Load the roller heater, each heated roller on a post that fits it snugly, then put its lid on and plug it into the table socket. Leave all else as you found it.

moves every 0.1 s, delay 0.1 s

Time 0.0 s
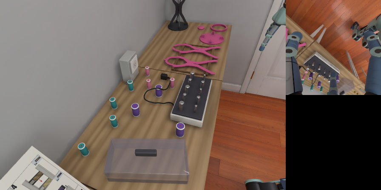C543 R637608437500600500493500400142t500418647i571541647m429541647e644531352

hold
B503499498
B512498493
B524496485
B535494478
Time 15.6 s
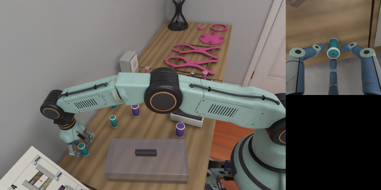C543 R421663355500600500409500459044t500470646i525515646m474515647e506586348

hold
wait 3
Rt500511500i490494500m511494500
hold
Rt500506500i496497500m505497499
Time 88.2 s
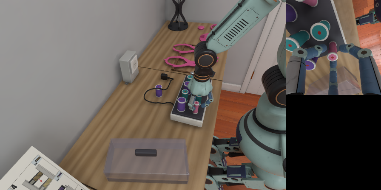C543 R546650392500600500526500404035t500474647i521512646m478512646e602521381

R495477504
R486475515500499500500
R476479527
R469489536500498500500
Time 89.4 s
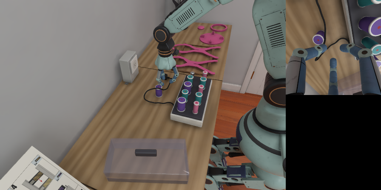C543 R514645432501600499532499405035t500474647i522513646m477513646e576531394

R476519528501499501500
R484521519
R491520511
R496512504
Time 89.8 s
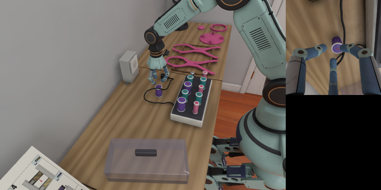C543 R505653443500600499534499406035t500474647i522513646m477513646e565540403

hold
hold
hold
R498504500500492500500t500494500i506503500m495503500
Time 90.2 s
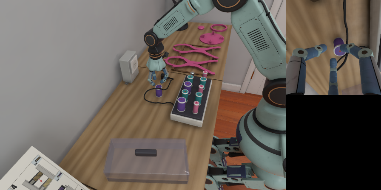C543 R505655443500600500534500406035t500474647i522513646m477513646e563541404

R496508500500485500500t500489500i510506500m491506500
R496512500500486500500i509505500
R498515500500489500500
R502515497
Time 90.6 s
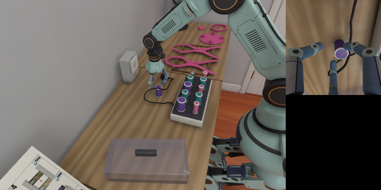C543 R504659443500600500550500413055t500464647i530518646m470518646e562543405

R505514492
R508509488m499500500
R509503487
R506500492
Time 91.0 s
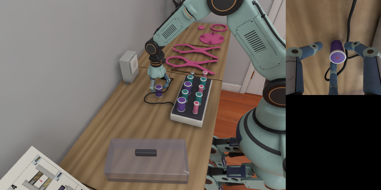C543 R506664440500600500552500415057t500463647i532518646m468518646e560544405

R502500497
hold
hold
Rt500506500i495497500m505498500
Rt500512500i490494500m510495500
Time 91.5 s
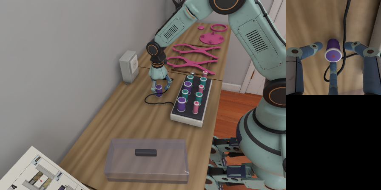C543 R507664438500600499552500415057t500463647i532518646m468518646e561543404

Rt500512500i490494500m510495500
Ri490494500m510494500
Rt500505500i496497500m504498500
Rt500501500i501500500m504498500
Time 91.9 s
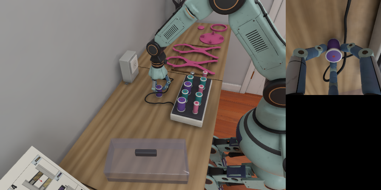C543 R507664438500600499552500415035t500475647i522513647m477513647e561543404

Rt500508497i492495496m508496497
Rt500514494i484490492m515492493
Ri483490492m515491492
Rm514492493
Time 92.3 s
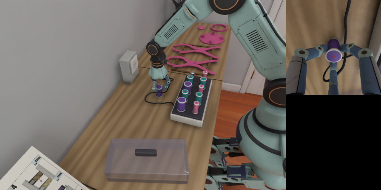C543 R507664438500600499552500415032t500477647i522513646m480512646e561543404

hold
hold
R496497505
R493493510
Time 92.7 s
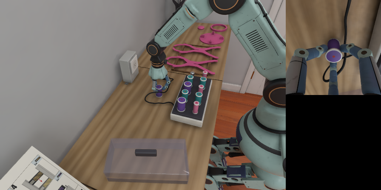C543 R507664438500600499552499415031t500477646i521513646m480511646e561543404

R494488510
R496483507
R500478504
R504475502
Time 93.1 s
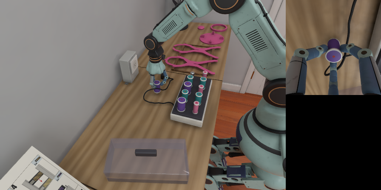C543 R504658442500600499552500415031t500477646i521513646m480511646e562543405

R512474503500506500500
R520473505500512500500
R525476506500516500500
R528480507500518499500
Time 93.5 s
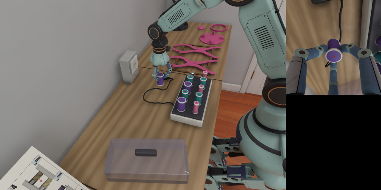C543 R511646444499600500542500409031t500477646i521513646m480511646e569537402

R529482508500518499500t500514494i482489492m516491492
R530483507500518500500t500516493i480488490m518490491
R531485506500518500500t500514494i482489492m516491492
R531486506500518499500t500513495i484490492m515492493
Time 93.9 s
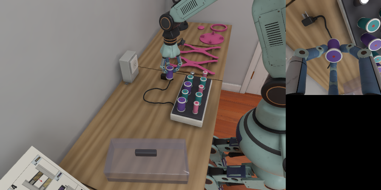C543 R524639446499600500515500401031t500477646i521513646m480511646e579531398

R531487507500518499500i485490493m514492493
R532488507500517499500t500514494i483489491m516491492
R533489507500517499500t500512495i485490493m514492494
R534492508500518499500t500514494i483489491m516491492
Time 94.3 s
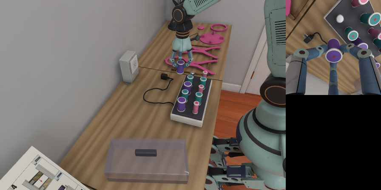C543 R538633448500600500489500401031t500477646i521513646m480511646e587526393

R533497508500516499500t500516493i481488490m518490491
R530503507500512499500t500517492i479487488m520489489
R521510505500507499500i479487489
R512514503t500515494i482488491m517490492
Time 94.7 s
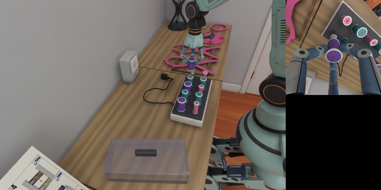C543 R552633451500600500468500405031t500477646i521513646m480511646e592524389

R505509501t500513495i484489492m515492493
Rt500512496i485490493m514492494
R500500500t500512495
hold
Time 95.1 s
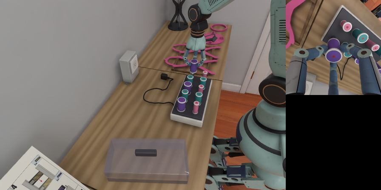C543 R554636451500600500467500406031t500477647i521513646m480511646e592525390

hold
R500500500
R500502500
R500505500
R500508500
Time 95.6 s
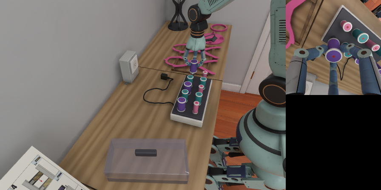C543 R554636451501600500467500406031t500477647i521513646m480511646e591525391

R500511499
R499515499
R499519499
R499520500
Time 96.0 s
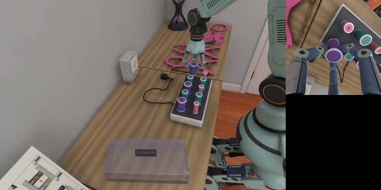C543 R554641451500600500467500406031t500477647i521513647m480511646e590526393

R500517500t500513495i484489492m515492493
R500513500i485489493m514492493
R500508500
R500504500
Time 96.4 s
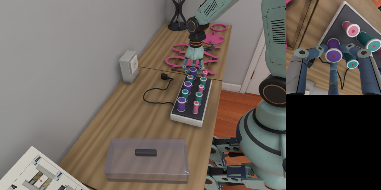C543 R553649451501600500467500406031t500477647i521513647m480511646e587527397

hold
hold
Rt500509497i488492495m510494496
Rt500503499i496497499m504498499
Rt500499500i501501500m499501500
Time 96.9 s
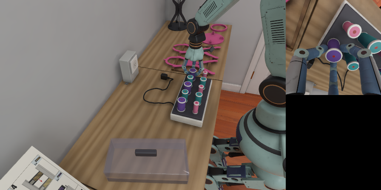C543 R553650451501600500467500406031t500477647i521513647m480511646e586528397

Rt500497500i503502500m497502500
Rt500495500i504502500m496502500
Rt500491500i508504500m492505500
Rt500493500i505502500m494503500
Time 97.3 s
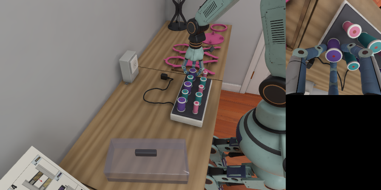C543 R553650451500600500467500406038t500473647i524515647m477513646e586528397

hold
hold
hold
R500498500t500501500
R499487499
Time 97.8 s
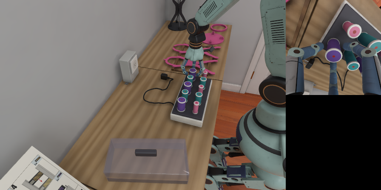C543 R553650451500600500467500406050t500466647i529517647m472516647e586528397

R497474496
R491470484500501500500
R485474472500503500500
R484483471500509500500
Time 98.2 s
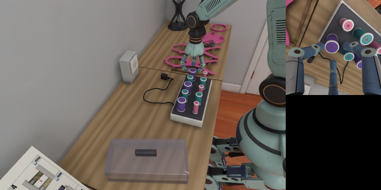C543 R551641448500600500466500406050t500467647i529517647m472516646e590525392

R488491476500516500500
R490496479499519500500
R489497479499519500500
R489498479499519500500
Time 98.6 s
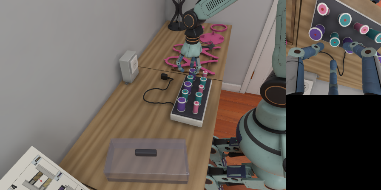C543 R545636437501600500448501415050t500467647i529517647m472516647e594523385

R489498479500519501500
R489498479500519501500
R489499479499519500500
R489500479499518500500
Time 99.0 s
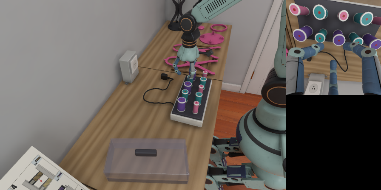C543 R540635428500600501425501433050t500467647i529517647m472516646e596523383

R489500479500518500500
R489501478500519500500
R489501478499520501500
R488501479499519501500
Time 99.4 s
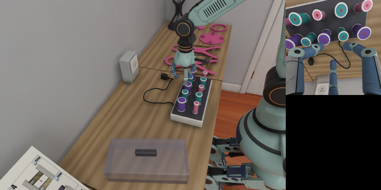C543 R535635419501600501410501457050t500467647i529517647m472516646e596523383

R488500479499519500500
R489500478500519500500
R489500477500519500500
R489500478499519501500
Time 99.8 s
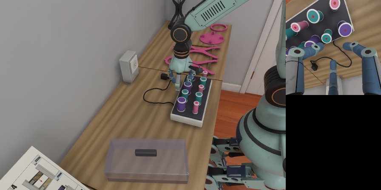C543 R529635410501600500401501485050t500467647i529517647m472516647e595523383

R488501479499519501500
R488502479500519500500
R489502478500519500500
R490502478499519500500
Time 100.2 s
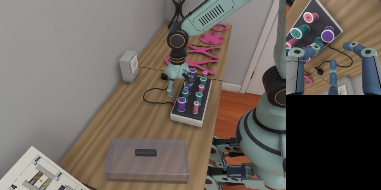C543 R524635400500600500401500513050t500467647i529517647m472516646e593523383

R489501478499519501500
R488501478500519501500
R488501479500519500500
R489502479499519500500
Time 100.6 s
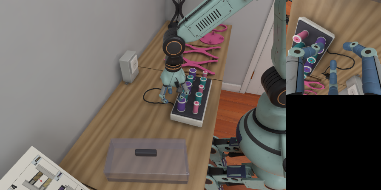C543 R518636391500600501409500541050t500467647i529517647m472516647e590524383

R489502479499519500500
R489501478500519500500
R488501478500519500500
R488502478499519501500
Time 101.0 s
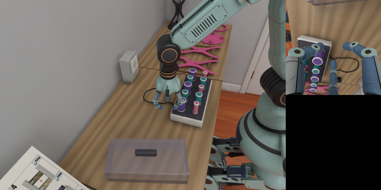C543 R513637382501600500424500565050t500467647i529517647m472516647e585526382

R489503479499519501500
R489502479500519500500
R489502478500519500500
R489502478500519500500
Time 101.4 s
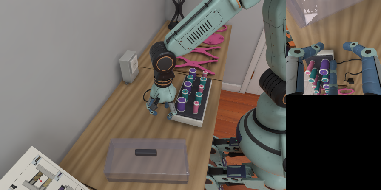C543 R508638373500600500446500584050t500467647i529517647m472516647e580527380

R490502479499519500500
R489503478499519501500
R489503479500519501500
R490503479500519500500
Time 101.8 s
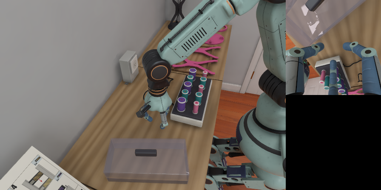C543 R502639363500600500473500596050t500467647i529517647m472516647e574529378

R489503478500519500500
R488503478500519500500
R488503478500517500500
R486505473499511501500
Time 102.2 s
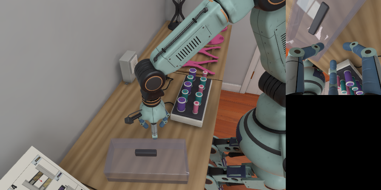C543 R497640354501600501501499600050t500467647i529517647m472516647e568532374

R484507469
R486509472
R491509480
R496506490500500500500
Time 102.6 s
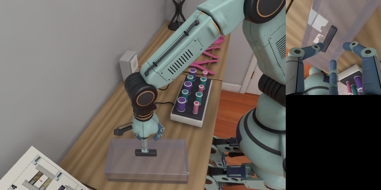C543 R490643342500600500511500599050t500467647i529517647m472516647e561537369

hold
hold
hold
R499509500500497500500t500503499i497498499m502499499
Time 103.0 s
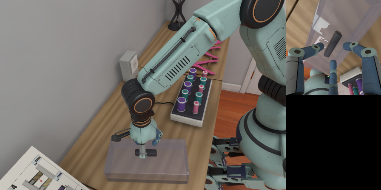C543 R489644340500600500511500599050t500467647i529517647m472516647e559539368

R498518499500496500500t500508497i490494496m509495497
R498521499500497500500t500503499i496498499m503499499
R499517501t500507498i491495497m509495497
R500509501t500499501i500500501m500500501
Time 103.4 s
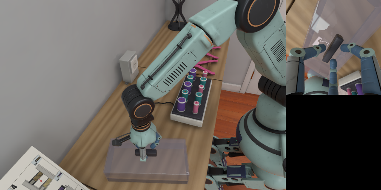C543 R489650339500600500507500600037t500473645i523513645m477513645e557541367

Rt500506499i492496498m507496498
Rt500500501i500500501m500500501
Rt500498501i504502502m497502502
Rt500502501i500499502
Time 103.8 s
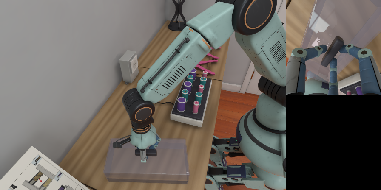C543 R489653340500600500507500600029t500476645i518511644m481511644e556542366

Rt500510501i493496502
hold
Rt500502499i496498498m506496499
Rt500509493i486490490m518489492
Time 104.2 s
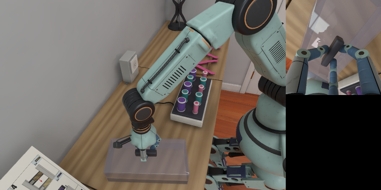C543 R489652340500600500507500600029t500480647i517511648m476514646e556541366

Rt500519488i476484481m529483484
Rt500524486i474482479m528484481
Rt500524486i482484485m517486487
Rt500527485i487483489m512485491
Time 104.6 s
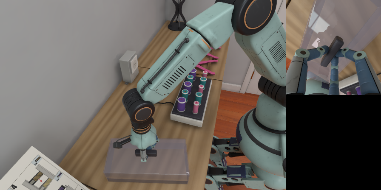C543 R489653340500600500507500600011t500480645i506508641m493509641e556542366

Ri487482489m511484491
Rt500526485i488481488m510484490
hold
R500500500t500525486i489480488m510483490
R500493500
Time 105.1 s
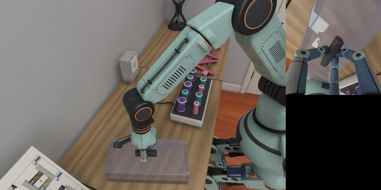C543 R489653340500600500507500600011t500480645i506508642m493508642e556542366

R500482501i490479488m509482490
R500468502
R502458504t500526485i491479489m508482491
R505455507500498500500
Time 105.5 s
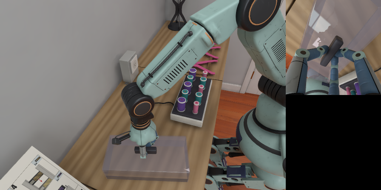C543 R489645340500600500507500600011t500480646i506508642m493508642e559539368

R509455512500495500500t500527484i493479489m506482491
R512461518500490500500
R516468523500485499500i494479489m505482491
R518474527500482499500
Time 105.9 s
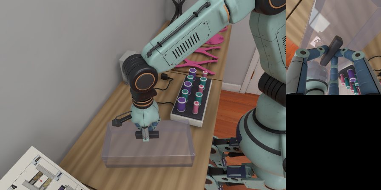C543 R492627345499600500499500600011t500479646i506507642m493507642e569532372

R519479529500482500500i495478490m504482492
R520484530500482500500
R520488530500482499500t500528483i496479490m503481492
R521492531501482499500
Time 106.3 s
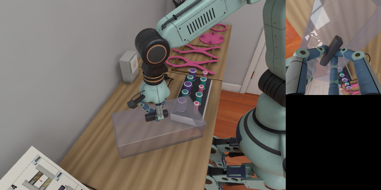C543 R501618357499600500472500596010t500479646i506507642m493507642e581526378

R521494533501482500500
R522495533500482500500i496480491m502480492
R522497534500482499500
R521498533501482499500
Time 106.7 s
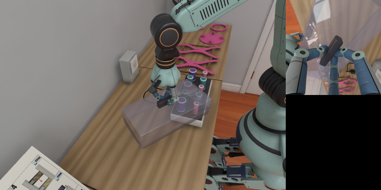C543 R511615371499600500446500584011t500479646i506506642m493506642e593523381

R522499533501482500500
R522499533500482500500
R523498534500482499500t501530482
R522497533501482499500
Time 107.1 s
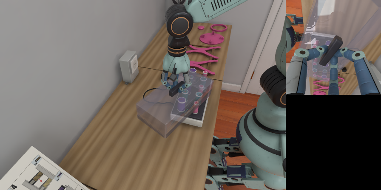C543 R522615385499600499425500567011t500478646i506506642m493506642e603521381

R523497534501482500500m501481493
R524497536501484500500
R525498537501487500500
R525501538501492499500
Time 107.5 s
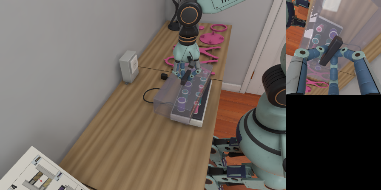C543 R532614400499600499411500545011t500478646i506506642m492506642e611520378

R525505540
R523512538
R520524533
R514532522
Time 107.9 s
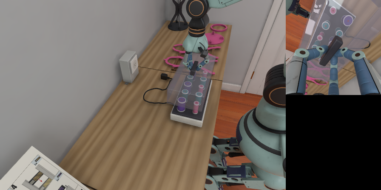C543 R544617416500600499408500538011t500478646i506506642m492506642e612520373

R507535510
R502532502501500500500t501530481i497480492
R500525499
R500516499
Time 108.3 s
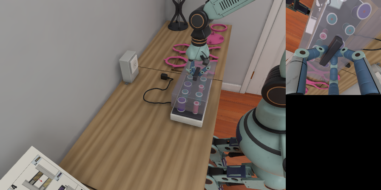C543 R548631422500600500408500538011t500478646i506506642m492506642e605521376

R500506500500500500500
hold
hold
R499501500500498500500
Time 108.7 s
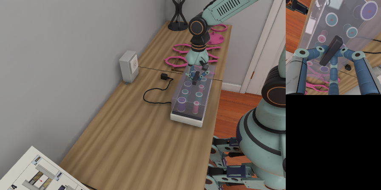C543 R548635421500600500408500538011t500479646i506506642m492506642e603521378

R498503501500497500500
R499505501
R500505500
R501507500
